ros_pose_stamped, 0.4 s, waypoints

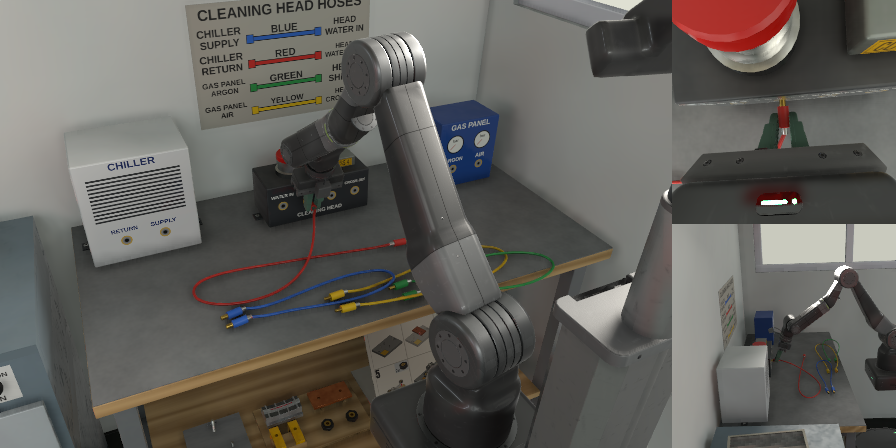R 693 13 62, 37 -1 -93, -2 -100 0, 15. Base. Camera -444 474 802, 76 -35 -54, -42 -91 0
pose: {position: {x: 0.6931, y: 0.0131, z: 0.0621}, orientation: {x: 0.982, y: -0.008, z: 0.189, w: 0.002}}
gripper: {position: 0.0145}
base: {forward: 0.0000, left: 0.0000, turn_left: 0.000}

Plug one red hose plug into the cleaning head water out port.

pose: {position: {x: 0.7100, y: 0.0134, z: 0.0632}, orientation: {x: 0.980, y: -0.010, z: 0.199, w: 0.004}}
gripper: {position: 0.0000}
base: {forward: 0.0000, left: -0.0006, turn_left: 0.000}
